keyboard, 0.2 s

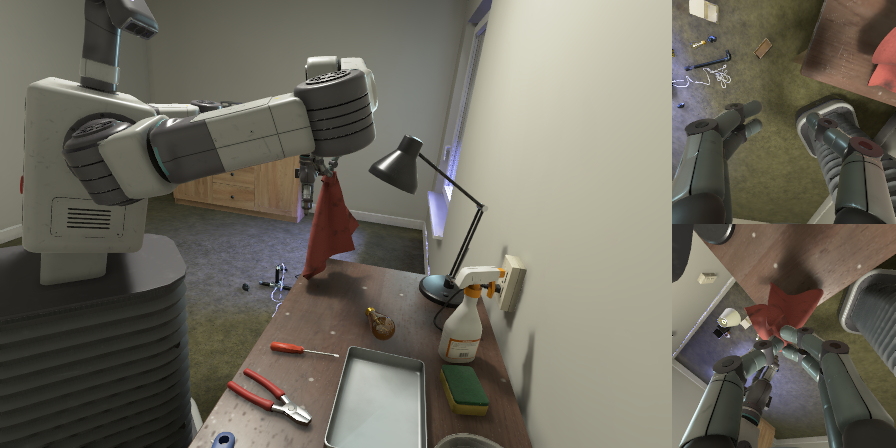R -3 197 932, 14 98 17, -73 22 -65, 0, tips 0 -9 145, 12 4 146, -12 5 146. L -65 379 1156, 3 100 -1, 5 -1 -100, 49, tips 0 34 145, 12 -32 147, -12 -32 147. Camera 1297, 3 35 94, 100 -9 0

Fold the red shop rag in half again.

R> d4 r29 w11 i1 e8 j1 L> d4 r3 w14 q6 j1 x1
